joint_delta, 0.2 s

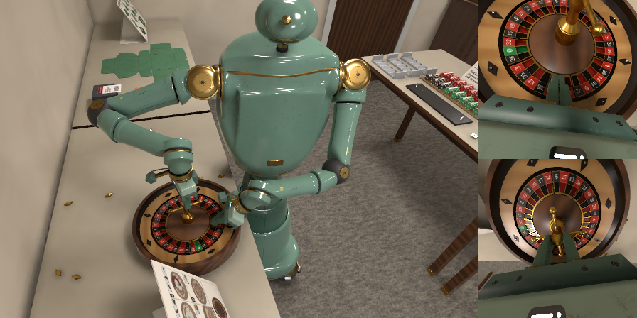R joints 34 78 -43 139 109 -109 159, 293 -320 994, 0 0 -100, -93 -37 0, 25. L joints 42 -5 -74 83 71 -70 -7, 306 -229 893, -10 -66 -75, -99 15 -1, 0. Torso joints 393. Base. Camera 913 -245 1754, -72 11 -68, 12 99 3

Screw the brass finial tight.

R499501500500499501499475 L500500500500500500500499 B500500500
